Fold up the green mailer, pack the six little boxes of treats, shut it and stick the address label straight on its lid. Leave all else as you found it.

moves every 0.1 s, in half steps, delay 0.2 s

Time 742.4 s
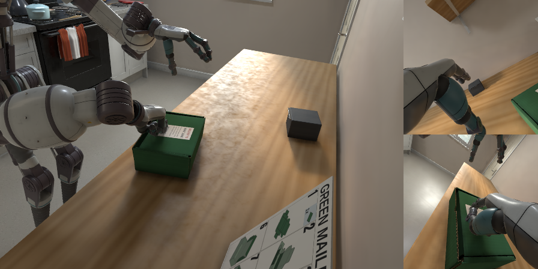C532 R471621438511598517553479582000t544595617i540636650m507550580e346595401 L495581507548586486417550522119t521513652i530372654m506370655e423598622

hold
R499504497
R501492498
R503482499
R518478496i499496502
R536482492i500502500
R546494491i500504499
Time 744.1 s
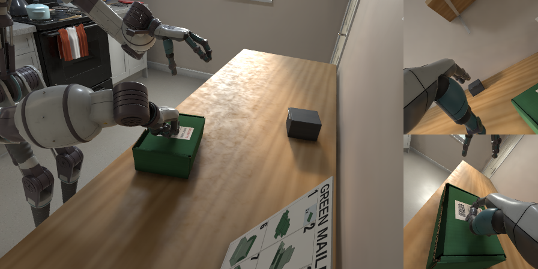C532 R481621435511598517553480583000t544595617i540637649m507550580e355593404 L495581507548586486417550522119t521513652i530372654m506370655e423598622

R502482501
R519478499
R535482494i501500500
R543494492i500501500
R541506493
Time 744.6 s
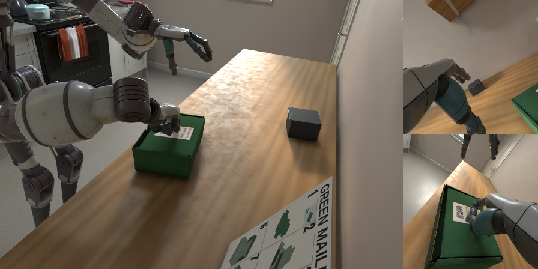C532 R485617435511598516553481583000t544595617i540635650m507550580e360590404 L495581507548586486417550522119t521513652i530372654m506370655e423598622

R525514496
R510516499
R501516498
R500516500
hold
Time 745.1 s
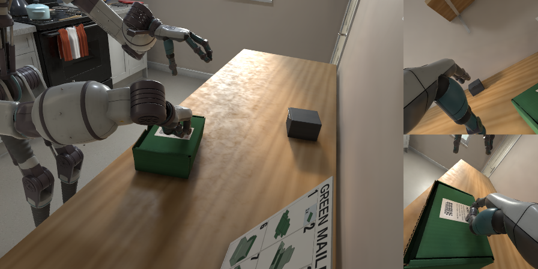C532 R490620434510598516553481583000t544595617i540636650m507550580e365589407 L495581507548586486416550522119t521513652i530372654m506370655e423598622

hold
Ri500498501
R500504500
R499494502
R498482499i500497501
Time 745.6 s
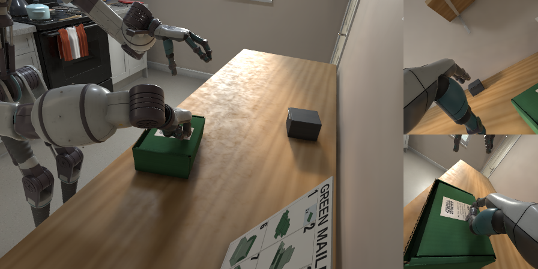C532 R490621434511598517553480583000t544595617i540637649m507550580e365590407 L495581507548586486417550522119t521513652i530372654m506370655e423598622

R496478482
R495482463i500500499
R492494457i500501499
R493508459
R496516475i500501500
